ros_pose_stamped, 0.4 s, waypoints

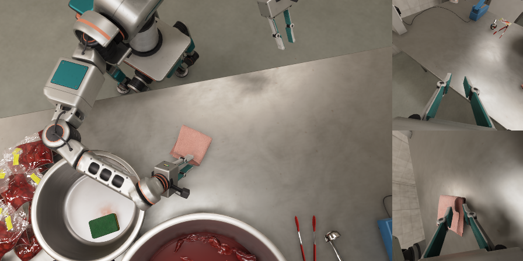R 628 -454 58, 14 65 -75, 41 -72 -56, 30. L 686 92 192, 63 -22 -74, -33 -94 0, 36. Camera 748 -588 1219, -14 21 -97, 83 55 0
right_pose: {position: {x: 0.6281, y: -0.4539, z: 0.0580}, orientation: {x: -0.917, y: -0.176, z: -0.137, w: 0.329}}
right_gripper: {position: 0.0298}
left_pose: {position: {x: 0.6856, y: 0.0923, z: 0.1920}, orientation: {x: 0.920, y: -0.159, z: 0.354, w: 0.060}}
left_gripper: {position: 0.0361}

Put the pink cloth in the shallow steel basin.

right_pose: {position: {x: 0.5974, y: -0.4462, z: 0.0952}, orientation: {x: -0.980, y: -0.103, z: -0.106, w: 0.135}}
right_gripper: {position: 0.0564}
left_pose: {position: {x: 0.6852, y: 0.0933, z: 0.1926}, orientation: {x: 0.920, y: -0.157, z: 0.355, w: 0.062}}
